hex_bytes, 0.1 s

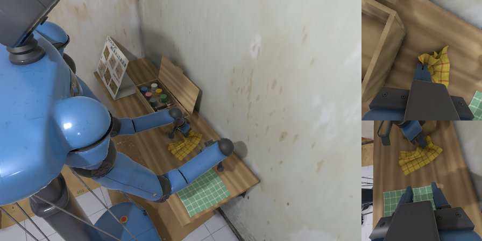R 106 973 754, -30 80 52, 86 0 50, 50. L 20 1066 958, 26 93 25, 70 0 -71, 2. Base. Camera 1900, -1 71 71, 100 1 0

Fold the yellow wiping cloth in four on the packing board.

8008008008008008007907FB7F98007FA7F1803D6B800800800
